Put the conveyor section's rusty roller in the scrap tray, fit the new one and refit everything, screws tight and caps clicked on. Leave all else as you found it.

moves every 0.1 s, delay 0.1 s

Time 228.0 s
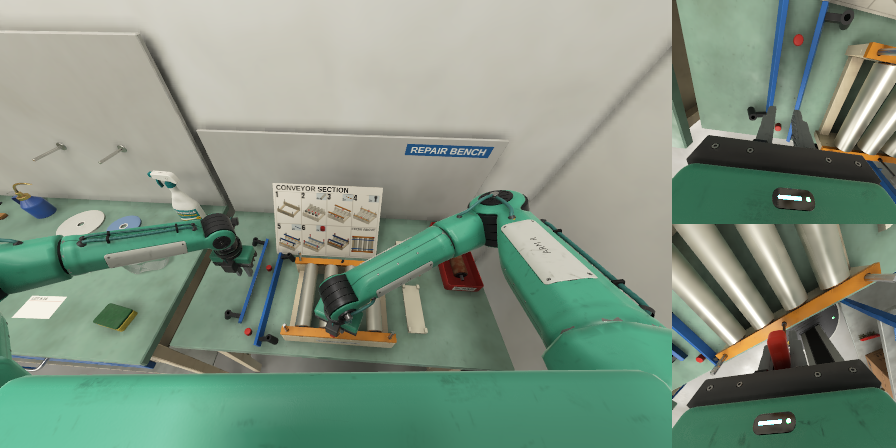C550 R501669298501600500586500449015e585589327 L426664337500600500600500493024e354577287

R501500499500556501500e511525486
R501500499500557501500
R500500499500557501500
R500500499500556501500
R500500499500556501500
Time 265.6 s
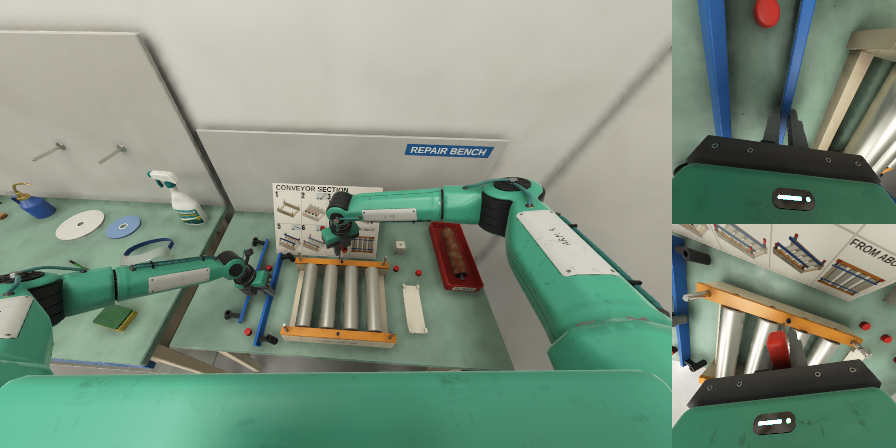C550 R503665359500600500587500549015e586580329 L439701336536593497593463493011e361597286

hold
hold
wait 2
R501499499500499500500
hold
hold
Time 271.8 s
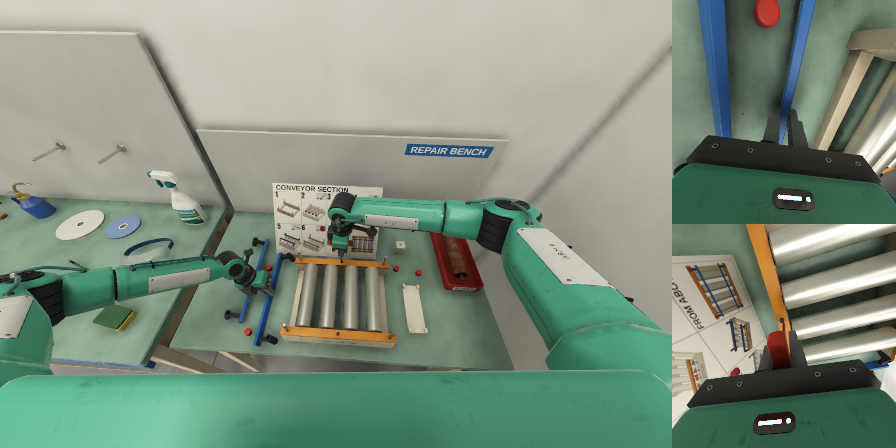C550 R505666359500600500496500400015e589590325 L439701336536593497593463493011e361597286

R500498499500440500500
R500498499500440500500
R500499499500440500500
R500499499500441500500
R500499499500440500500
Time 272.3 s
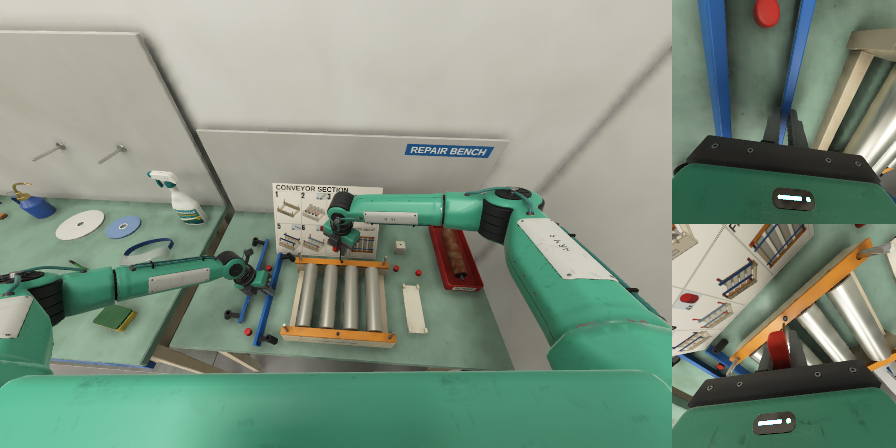C550 R504666359500600500587500451015e588585327 L439701336536593497593463493011e361597286

R499498498500440500500
R499498498500440500500
R499499498500444500500
R500499499500465500500
R501498499500487500500
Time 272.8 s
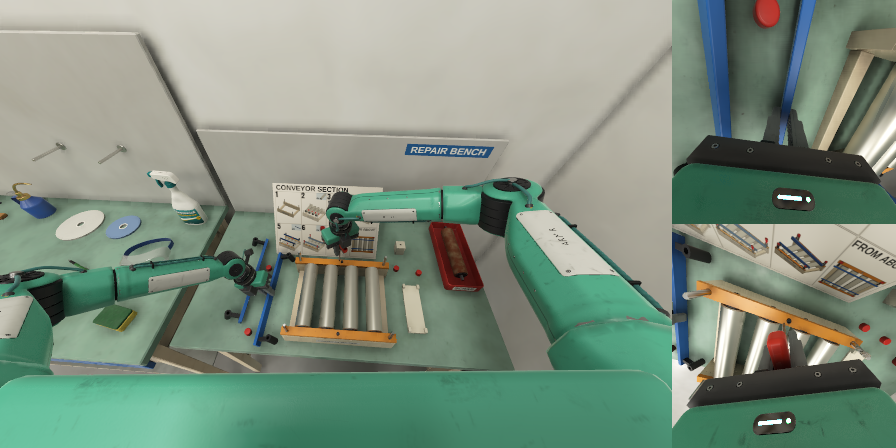C550 R503666359500600500586500551015e586580329 L439701336536593497593463493011e361597286

hold
hold
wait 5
R506500501
R510501502501501501500
R508502501
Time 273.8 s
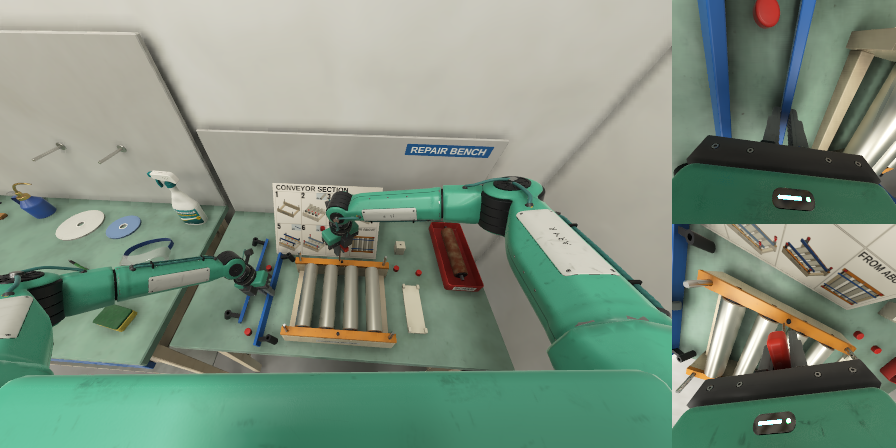C550 R504666359500600500584500555015e586580329 L439701336536593497593463493011e361597286

R503502499
R501503499
R500504499
R500505499
R501506499
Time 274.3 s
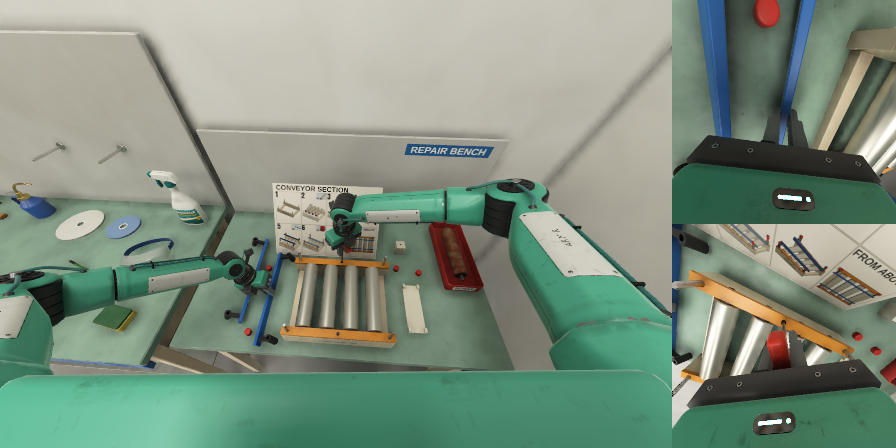C550 R506668360500600500584500554015e588581328 L439701336537593497593463493011e361597286

hold
hold
hold
R501501499500523500500
R501501499500546500500
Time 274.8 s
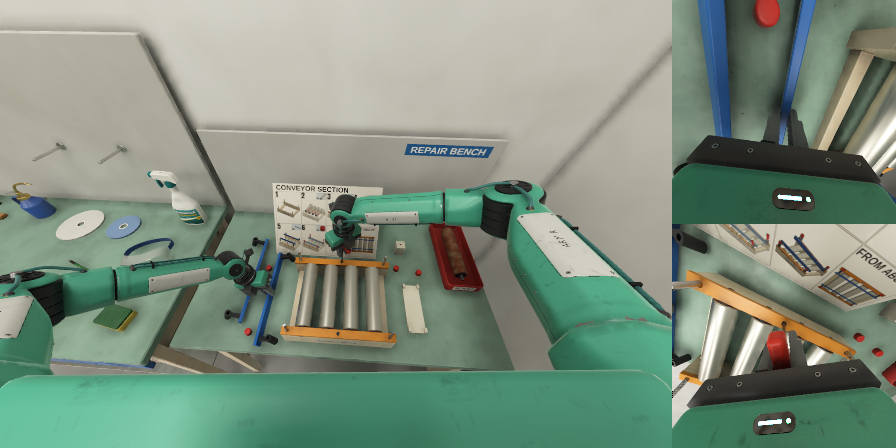C550 R506669360500600500586500551015e587581328 L439701336536593497593463493011e361597287

R501500499500556500500
R502500499500557501500
R502500499500557501500
R502500499500556501500
R501500499500557500500
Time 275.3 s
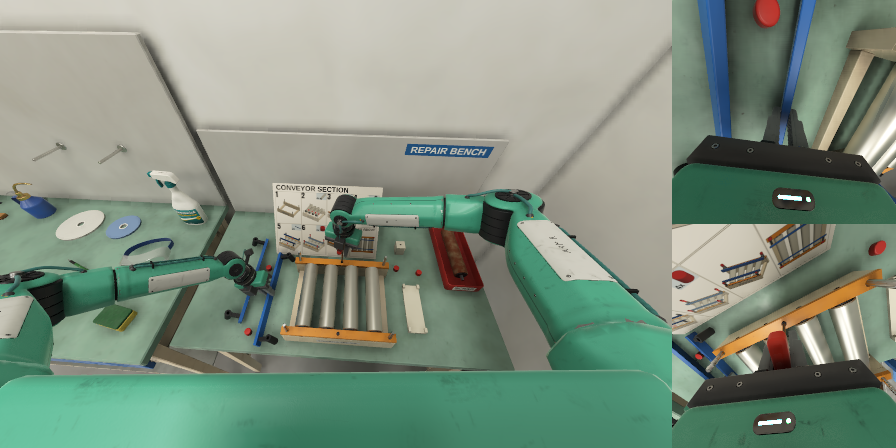C550 R506669360500600500589500454015e588586327 L439701336536593497593463493011e361597287

R501500499500557500500
R502500499500556500500e500508497
R502500499500556501500
R502500499500556501500
R502500499500556500500
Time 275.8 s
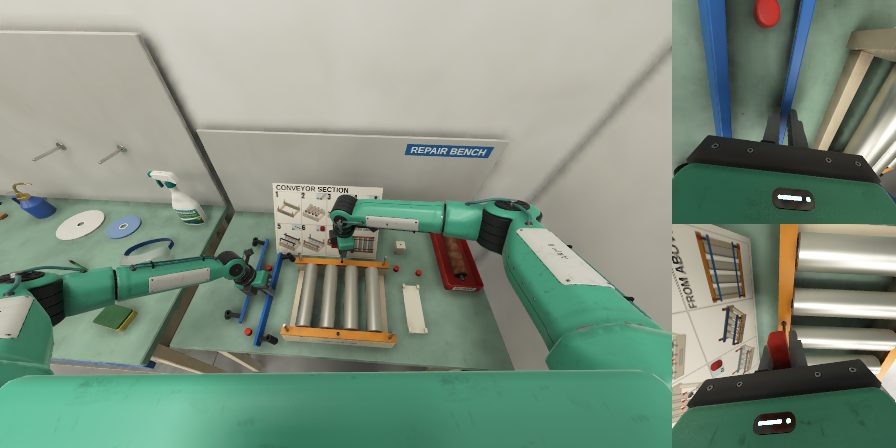C550 R506669360500600500505500400015e589591325 L439701336536593497593463493011e361597287

R502500499500556500500
R501500499500555500500
R501500499500556500500
R501500499500557500500
R501500499500557500500
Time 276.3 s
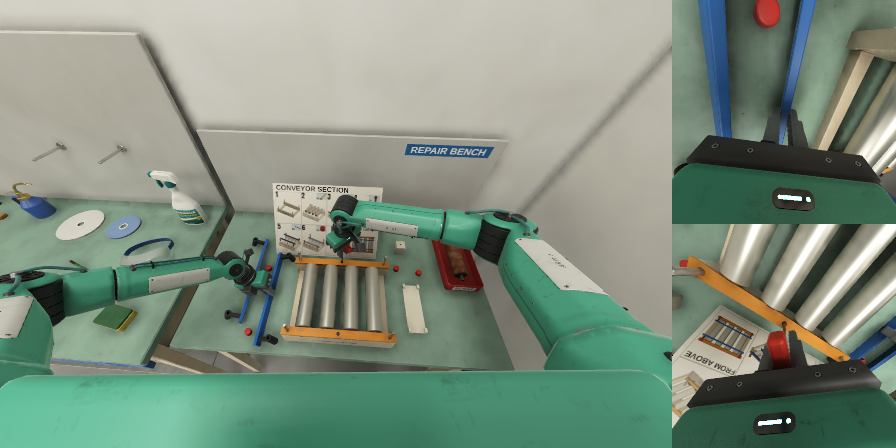C550 R506669360500600500417500445015e590597322 L439701336536593497593463493011e361597287

R501500499500557500500
R500500499500556500500
R500500499500556500500
R500500499500556501500
R500500499500556501500
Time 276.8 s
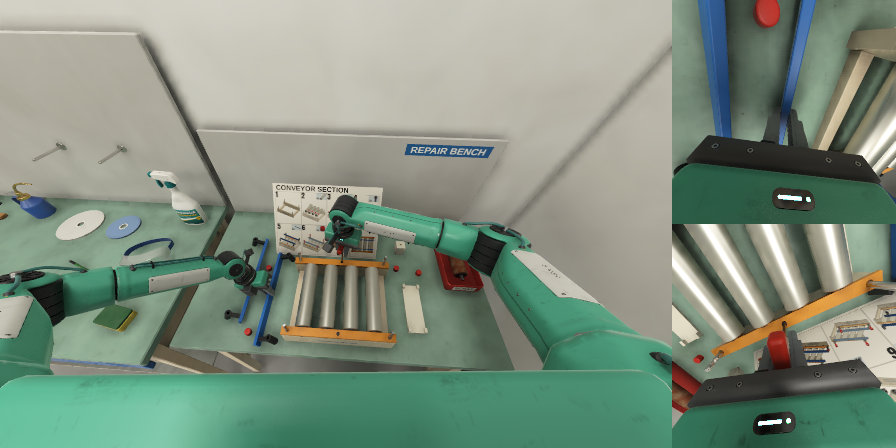C550 R506669360500600500410500544015e589605318 L439701336536593497593464493011e361597287

R500500500500556500500
R500500500500556500500
R500500500500557501500
R500499500500551501500
R500495500
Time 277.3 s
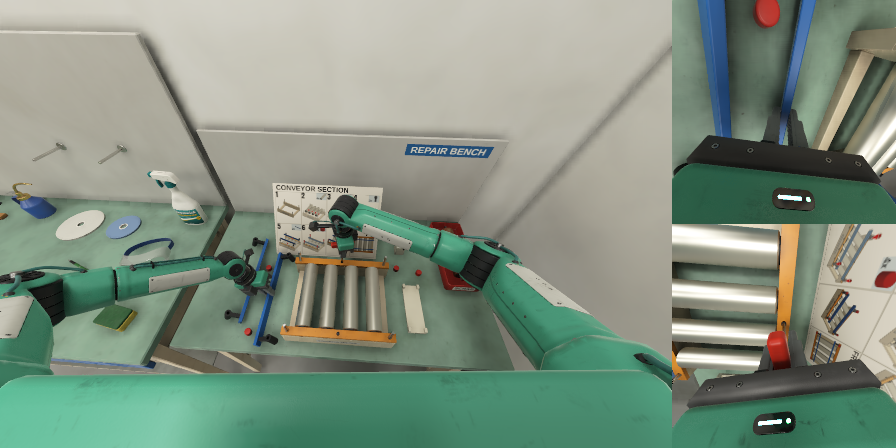C550 R505669360500600500492500600015e586613314 L439701336536593497593463493011e361597287

R500492499500498501500
R500491499501470501500
R501494498501450500500
R501496498501442500500
R500498497500440500500
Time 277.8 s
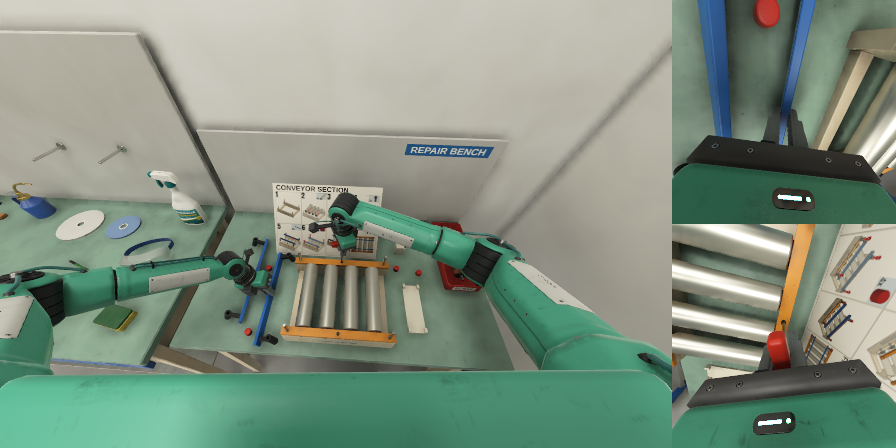C550 R505667360500600501456499590015e587611315 L439701336536593497593463493011e361597286

R500499497500440500500
R501498498501440500500
R502498499501440500500
R501499499500441500500
R501499499500441500500
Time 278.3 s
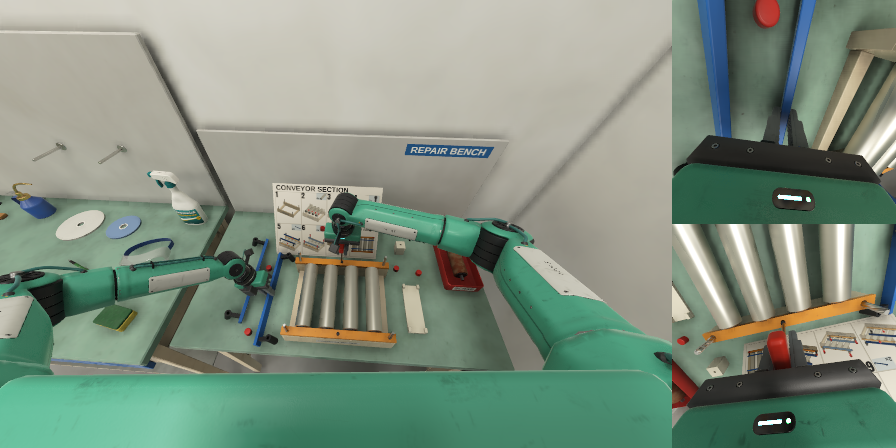C550 R505667359500600500400500502015e589602319 L439701336536593497593463493011e361597286

R501498499501440500500
R501498499501440500500
R500498499500440500500
R500499499500440500500
R501499499500441500500
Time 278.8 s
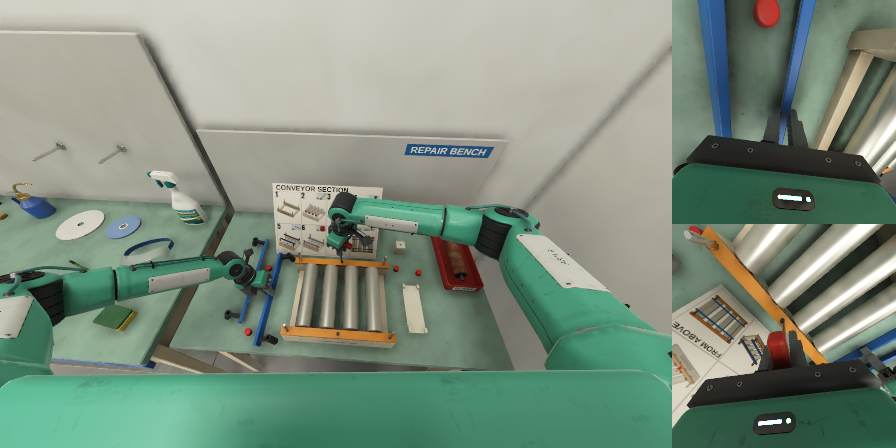C550 R505666359500600500453500412015e589594323 L439701336536593497593463493011e361597286

R500498499501440500500
R500498499501440500500
R500499499500440500500
R500499499500441500500
R499498499500441500500
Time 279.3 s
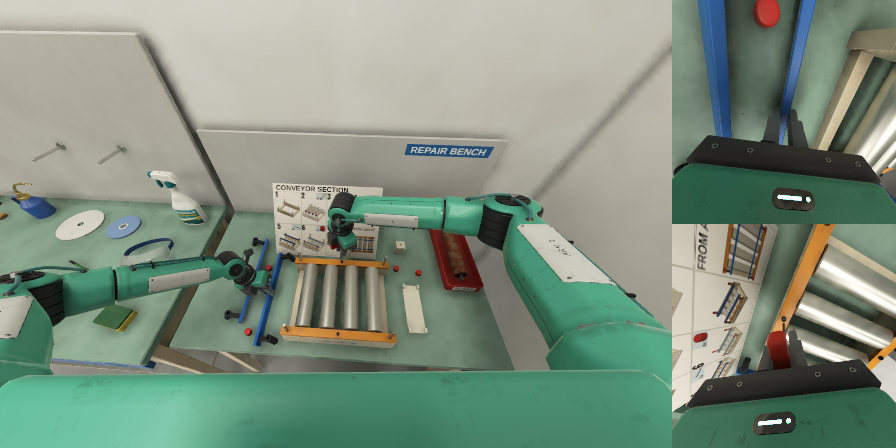C550 R504666359500600500558500418015e588588326 L439701336536593497593463493011e361597286

R499499499500441500500
R499498499500440500500
R500499498501441500500
R500498498501440500500
R500498498500444500500
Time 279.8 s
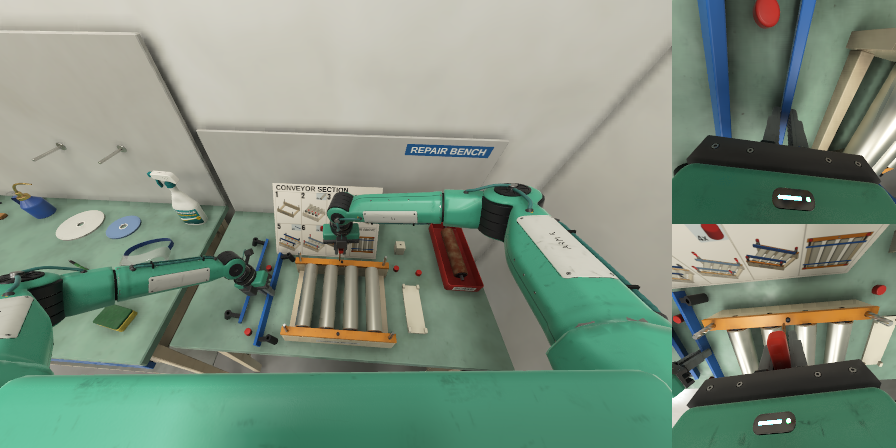C550 R504666359500600500599500513015e587583328 L439701336536593497593463493011e361597286

R500499499500464500500
hold
R501499499500498500500
hold
hold
R501498499501500500500
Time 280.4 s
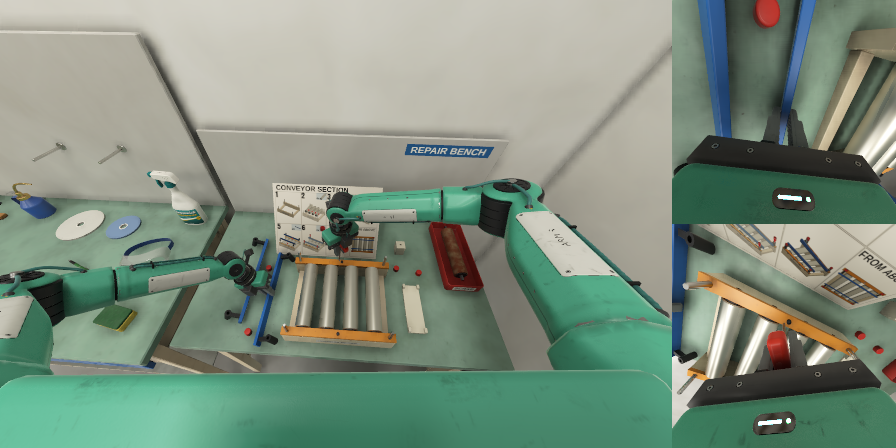C550 R503666359500600500584500554015e586581328 L439701336536593497593463493011e361597286

hold
R501499499
hold
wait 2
R506500500
R510500501
